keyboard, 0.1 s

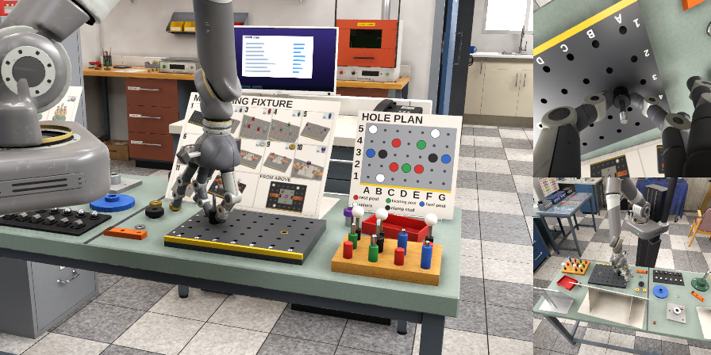R -110 407 1227, -5 100 5, -70 -7 71, 18, tips 0 -23 175, 30 98 175, 0 19 178, -30 98 175. Base. Camera 440, 0 26 97, 100 -1 0

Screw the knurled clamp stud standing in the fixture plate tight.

> e12 x15
